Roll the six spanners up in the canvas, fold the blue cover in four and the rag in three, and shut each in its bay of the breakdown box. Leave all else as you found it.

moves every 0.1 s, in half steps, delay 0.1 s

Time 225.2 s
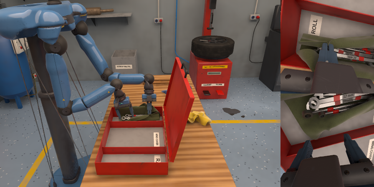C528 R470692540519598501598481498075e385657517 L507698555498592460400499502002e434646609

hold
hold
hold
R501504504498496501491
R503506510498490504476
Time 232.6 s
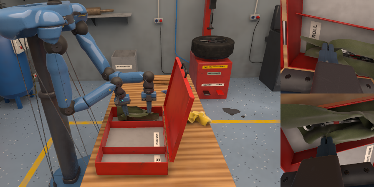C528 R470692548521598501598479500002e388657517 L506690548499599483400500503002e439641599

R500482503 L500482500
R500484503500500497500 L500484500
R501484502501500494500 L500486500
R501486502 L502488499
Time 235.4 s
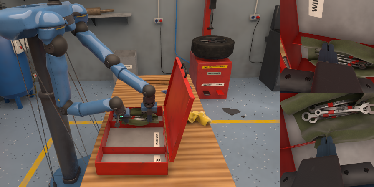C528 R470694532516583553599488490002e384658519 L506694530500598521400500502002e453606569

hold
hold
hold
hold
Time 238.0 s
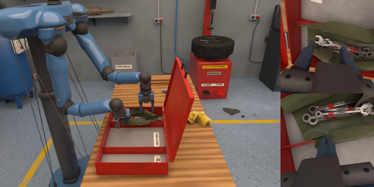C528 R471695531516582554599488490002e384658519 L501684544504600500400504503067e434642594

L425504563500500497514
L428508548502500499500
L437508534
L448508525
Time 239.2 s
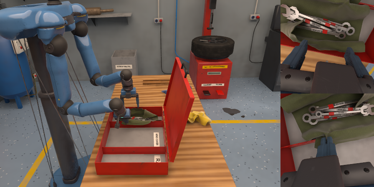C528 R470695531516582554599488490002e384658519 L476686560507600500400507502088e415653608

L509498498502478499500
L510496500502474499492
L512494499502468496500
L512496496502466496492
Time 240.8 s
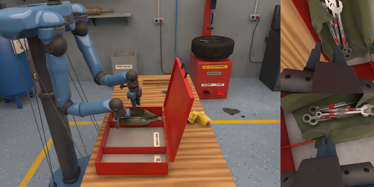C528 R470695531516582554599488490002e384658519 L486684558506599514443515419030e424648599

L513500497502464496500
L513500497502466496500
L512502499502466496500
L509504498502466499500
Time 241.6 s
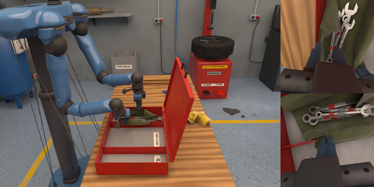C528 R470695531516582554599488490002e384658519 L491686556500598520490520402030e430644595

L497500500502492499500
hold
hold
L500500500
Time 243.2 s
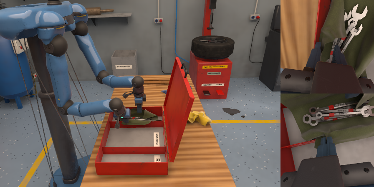C528 R470695531516582554599488490002e384658519 L490693558499598521497521402030e429645596

L498510501
hold
hold
hold
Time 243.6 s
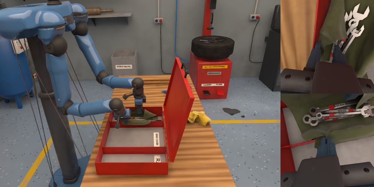C528 R470695531516582554599488490002e384658519 L490695558500598521497521402030e429645597

L501500502500500500492
L501498502
L501498502500500500492
hold
L500500500500500500497
L500500500
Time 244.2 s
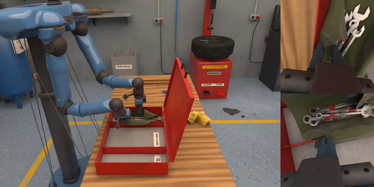C528 R470695531516582554599488490002e384658519 L491695559499598521497521402020e429645597

L498498501500500500492
L498498504
L498500504500500500495
L498500504
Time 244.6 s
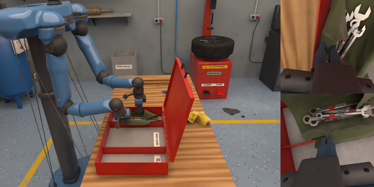C528 R470695531516582554599488490002e384658519 L490695559499598521497521402006e429646597

L498500504500500500497
hold
L500500503
hold
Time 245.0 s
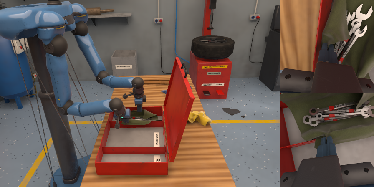C528 R470695531516582554599488490002e384658519 L490695560499598521497521402002e428646598

hold
hold
L502492499496500498500
L506484498492500496500
L509482498491500495500
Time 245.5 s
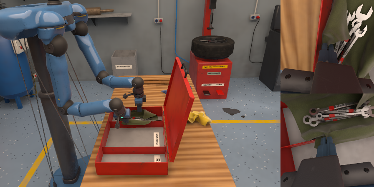C528 R470695531516582554599488490002e384658519 L491694560501598518497518402002e428646599

L510480497491502495500
L513480497491502495500
L518480496488500494500
L519482498486500495500
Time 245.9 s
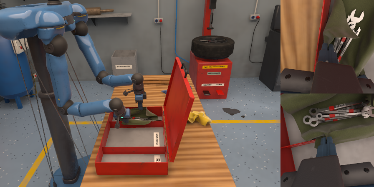C528 R470695531516582554599488490002e384658519 L493690559504599512497512401002e428647600

L519482498486500495500
L519484498488500497500
L516486498489500499500
L512488496492500499500
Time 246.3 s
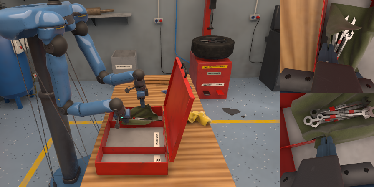C528 R470695531516582554599488490002e384658519 L497686559507600502498502400002e429647601

L509492493493500501500
L506494495494500499500
L503496498
L503498500497500500500
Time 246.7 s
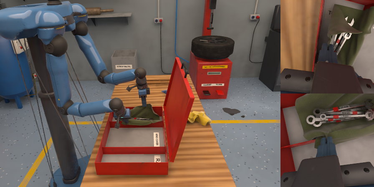C528 R471695531516582554599488490002e384658519 L499684558507600497498497400002e430647602

hold
L500498500
hold
hold
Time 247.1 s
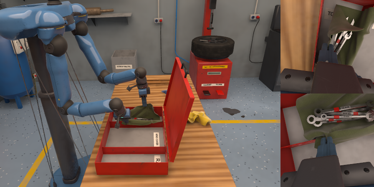C528 R470695531516582554599488490002e384658519 L500684558507600495498496400002e430647602

hold
hold
hold
R498500494501498502500
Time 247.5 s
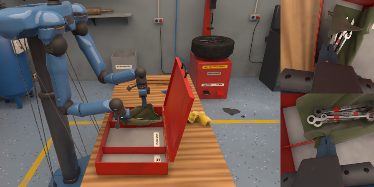C528 R470695531516582554599488490002e384658519 L500684558507600495498496400002e430647602

R496500488505498504500
R492502483506498505500
R492506481505496504500
R493508485507496502500
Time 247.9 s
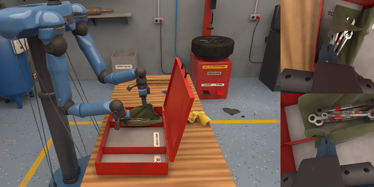C528 R470695529513581557599490491002e386658519 L500684558507600495498496400002e430647602

R495506486507498502500
R496506488507500502500
R497506492506500501514
R498504497
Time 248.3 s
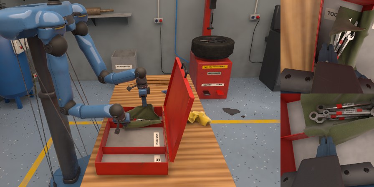C528 R469697526511578561599492492002e388658519 L500684558507600495498496400002e430647602

hold
R499500498
hold
hold
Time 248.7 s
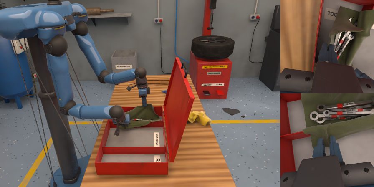C528 R469697525511577562599492492016e388658519 L500684558507600495498496400002e430647602

hold
hold
hold
hold
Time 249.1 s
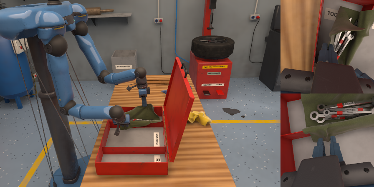C528 R469698525511577562599492492016e388658519 L500684558507600495498496400002e430647602

hold
hold
hold
R498494497
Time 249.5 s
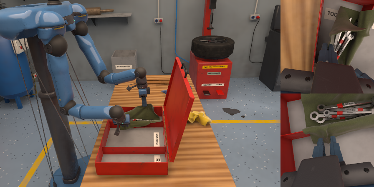C528 R469697525511577562599492492016e388658519 L500684558507600496498496400002e430647602

R497488492
R495484491
R494482489498502501500
R493480491499512506500
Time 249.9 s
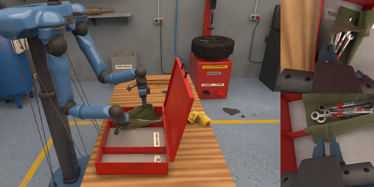C528 R468695524511578562599492492016e388658519 L500684558507600495498496400002e430647602

R489478493497522510507
R488476497496530511500
R486476501495534514515
R484480505495534514500
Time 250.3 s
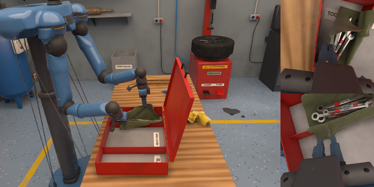C528 R465690522516580558596499473030e383657521 L500684558507600496498496400002e430647602

R485484509497532512509
R483488511497534512500
R481488515495534514509
R484488518495534514500
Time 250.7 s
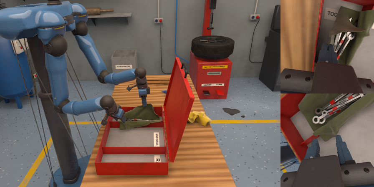C528 R462687524522583551587507452040e377657523 L500684558507600496498496400002e430647602

R485490519495534514508
R488492520497534512500
R490492520497534512509
R489494521494534512500
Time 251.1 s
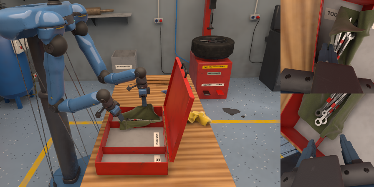C528 R459684528525588540568513428064e369655523 L500684558507600495498496400002e430647602

R487496523495534514508
R491496525497534512500
R494498525497532512506
R491500525495534514500
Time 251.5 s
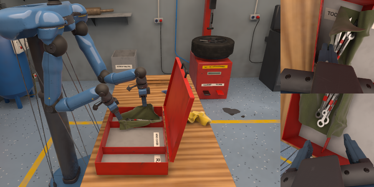C528 R457683533526591531548516414074e366654519 L500684558508600496498496400002e430647602

R493500523495534514500
R494500525497534512500
R497500525497534512500
R499500521497530512500
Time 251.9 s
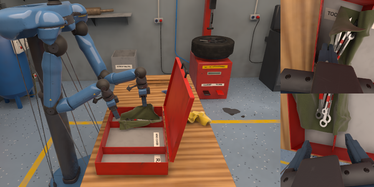C528 R455684538524595521522516404080e367655514 L500684558508600496498496400002e430647602

R499500518497524510500
R499500516498518507500
R499500511499514506500
R499498506500508503500
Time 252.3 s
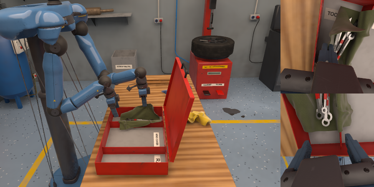C528 R455684543520597514502514401080e372656513 L500684558507600496498496400002e430647602

R500498503
hold
hold
L499496496497500500500
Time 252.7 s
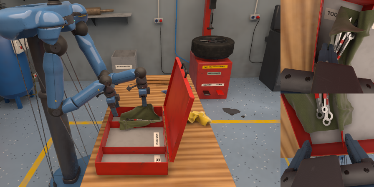C528 R455684543519597513498514401080e373656512 L500684558508600496498496400002e430647602

L498494494494500499500
L497492492493500498500
L495490491490500497500
L497490492486500498500
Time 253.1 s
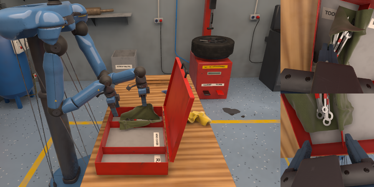C528 R455684543519597514498514401080e373656512 L499683556509599491498492400002e430647603

L498490497484500499500
L499490498483500501500
L500492500478500502500
R500500500 L500494503476500501500
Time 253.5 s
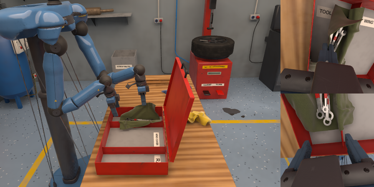C528 R455684543519597514498514401080e373656512 L499681555509597479498479402002e428648605

L496498505476500501500
L497500512474500502500
L498504524470502503500
L501506530466502506500
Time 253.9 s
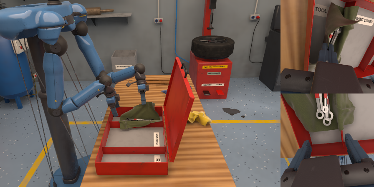C528 R455684543519597514498514401080e373656513 L498681558506590457498457410002e424652613

L500508533466502506500
L501510530468502505500
L502512526468502505500
L501514524470502503500
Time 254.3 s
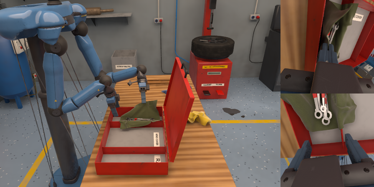C528 R455684543519597514498514401080e373656513 L498683564502579438498438421002e421653618

L500516523472502504500
L502516519475504504500
L504514515478504504500
L503510510482502504500
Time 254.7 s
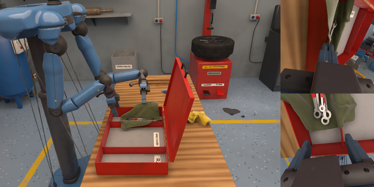C528 R455684543519597514498514401080e373656512 L499686568499564423499423436002e420654622

L502508509487502503500
L501506507491502502500
L500504503493500501500
hold
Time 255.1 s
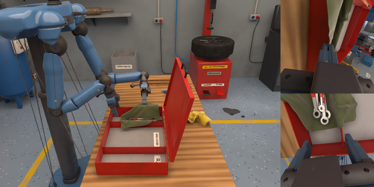C528 R455684543519597514498514401080e373656512 L499688570496556417499417444002e421653624

hold
hold
hold
hold
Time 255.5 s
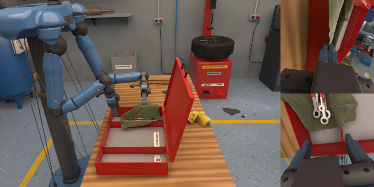C528 R455684543519597514498514401080e373656513 L499688570497556417499417444002e421653624

hold
L501500502
hold
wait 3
R505498496504510502514
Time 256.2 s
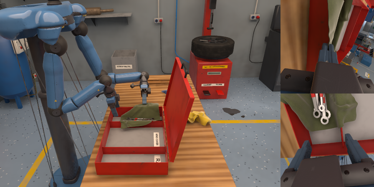C528 R455684543519597514498514401080e373656513 L499688570496556417499417444002e421653624

R511496491508518504500
R514494489512522506500
R516494488513524507500
R519494485513524507500
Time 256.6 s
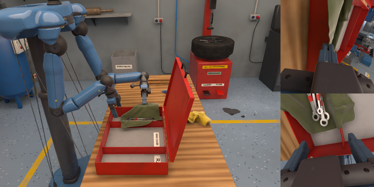C528 R457683541518597518484521404094e376657515 L499688570497556417499417444002e421653624

R522494486515526506500
R522496486516528508500
R521496484516526508500
R519498482516526511500
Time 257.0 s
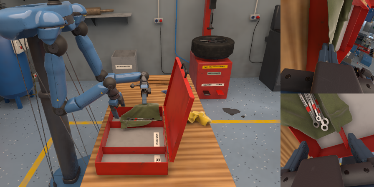C528 R461682538517595525466529411094e379657517 L499688570497556417499417444002e421653624

R519500482516526511500
R522500483516526511500
R522500486517526512500
R522500486517526512500
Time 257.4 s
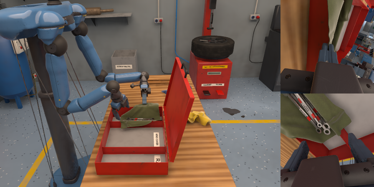C528 R466682534515593535444537426094e385658518 L499688570497556417499417444002e421653624

R522500486515526513500
R522500486517524515500
R520502487518524516500
R522502486517524515500
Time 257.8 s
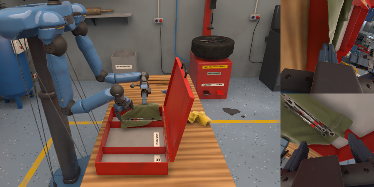C528 R471682531512589545426538444094e392658518 L499688570497556417499417444002e421653624

R522504486517524515500
R522506486518524516500
R523508484518522519500
R522510483518522519500
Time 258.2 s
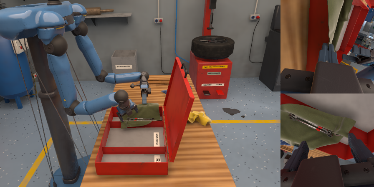C528 R476683528511584553414535462094e396658516 L499688570497556417499417444002e421653624

R522510483518522519500
R522512486519520521500
R523514487519520521500
R523516487517520522500
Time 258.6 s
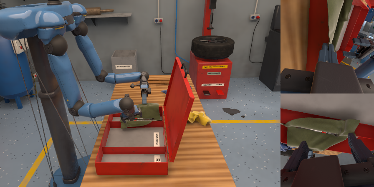C528 R481686524507577563405524481094e403657513 L499688570497556417499417444002e421653624

R522516486517518522500
R520514487516516521500
R517512489514512517500
R513508490510510513500
